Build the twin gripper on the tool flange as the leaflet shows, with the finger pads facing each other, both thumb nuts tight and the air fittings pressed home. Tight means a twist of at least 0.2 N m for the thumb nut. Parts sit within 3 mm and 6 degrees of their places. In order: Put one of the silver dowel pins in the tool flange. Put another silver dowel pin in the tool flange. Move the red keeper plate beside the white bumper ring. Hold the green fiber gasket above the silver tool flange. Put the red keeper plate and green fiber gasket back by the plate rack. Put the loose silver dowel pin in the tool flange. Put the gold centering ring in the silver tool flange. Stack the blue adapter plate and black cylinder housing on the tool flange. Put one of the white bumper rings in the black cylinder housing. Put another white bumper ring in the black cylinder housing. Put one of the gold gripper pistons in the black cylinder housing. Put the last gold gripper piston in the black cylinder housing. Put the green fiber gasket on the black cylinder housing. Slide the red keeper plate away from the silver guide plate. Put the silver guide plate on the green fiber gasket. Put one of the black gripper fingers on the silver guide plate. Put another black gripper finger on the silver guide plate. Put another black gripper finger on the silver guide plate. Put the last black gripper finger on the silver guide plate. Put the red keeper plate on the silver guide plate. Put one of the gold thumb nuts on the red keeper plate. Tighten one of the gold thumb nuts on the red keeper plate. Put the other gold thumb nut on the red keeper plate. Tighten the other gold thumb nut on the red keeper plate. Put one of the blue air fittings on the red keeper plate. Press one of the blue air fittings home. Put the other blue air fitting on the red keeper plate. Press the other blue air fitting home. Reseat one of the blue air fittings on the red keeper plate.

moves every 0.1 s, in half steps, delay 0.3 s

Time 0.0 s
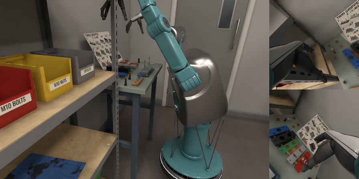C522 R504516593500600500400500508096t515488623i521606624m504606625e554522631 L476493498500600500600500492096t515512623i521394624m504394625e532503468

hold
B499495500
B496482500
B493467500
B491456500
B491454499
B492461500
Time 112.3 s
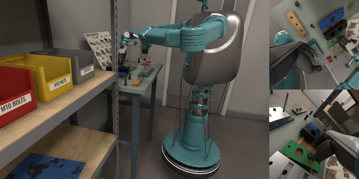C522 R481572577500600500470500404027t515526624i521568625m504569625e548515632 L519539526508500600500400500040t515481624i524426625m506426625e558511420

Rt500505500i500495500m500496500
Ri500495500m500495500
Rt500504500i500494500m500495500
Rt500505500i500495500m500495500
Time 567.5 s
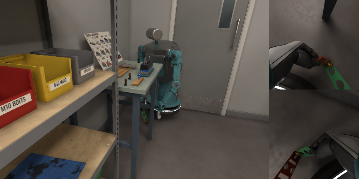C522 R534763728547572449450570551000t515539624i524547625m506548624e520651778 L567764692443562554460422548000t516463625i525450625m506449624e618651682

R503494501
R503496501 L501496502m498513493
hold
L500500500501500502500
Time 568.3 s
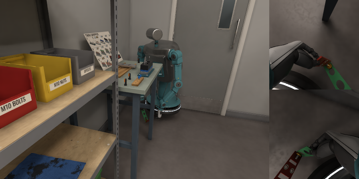C522 R535761729545572447448570550000t515539624i524547625m506548624e520650782 L568761693442563552461422549000t517463625i526450624m502449624e623650684

hold
R502498499 Lt503465482i493516492m501511494
hold
hold
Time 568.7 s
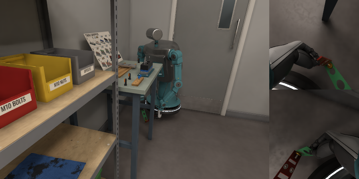C522 R535761729545572447448570550000t515539624i524547625m506548624e520650782 L568761693442562553461422550000t517462625i526450624m504449624e623650684

Lt503466482i495518490
R500500500
R500498500t504534482i495484492m499488493
R500496500 L500496500
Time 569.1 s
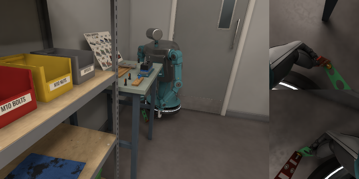C522 R535761729545572447448570550000t515539624i524547625m506548624e520650783 L568761693442562552461422550000t516462624i522449625m504449624e623650684

R500494500 L498492501
R500488500 L499488498504500503500
R498484501499500498500 L499484498
R496480500496500497500 L499478498
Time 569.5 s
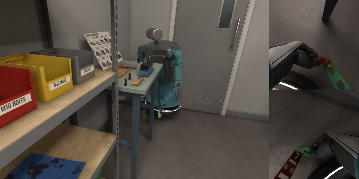C522 R535760729545572447448570550000t515539624i522548625m506548624e520650783 L568761693442562552461422550000t516462624i525450624m504449624e624650684

R496476500 L499474498504500503500
R496472500498500496500 L498470496
R497468499 L500468496504500503500e529490486
R495466498497500495500 L498466496504500503500
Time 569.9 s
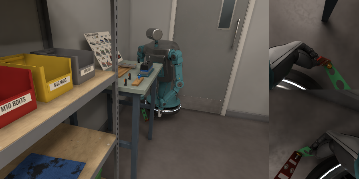C522 R535757729546571446449570549000t515539624i522548625m505548624e518650787 L568758692442561553462422549000t516462624i525450624m504449624e627649683

R495464498e474490524 L500464496504500503500
R496464500496500495500 L499462494506500504500
R494464501 L499462494
R493462499498500496500 L497462495504500503500t502465482i494517491
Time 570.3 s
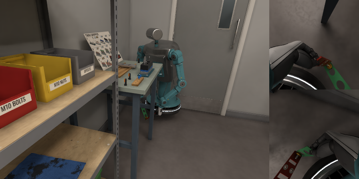C522 R533749729547569446451572549000t514539624i522548625m505548624e513647793 L567750692441560554462420547000t516462624i525450624m504449624e635647681

R493462499497500495500 L497464495504500505500
R496464500 L499464494e522488481
R496466500496500497500 L500466496504500503500
R495470498498500496500 L498468496505500502500
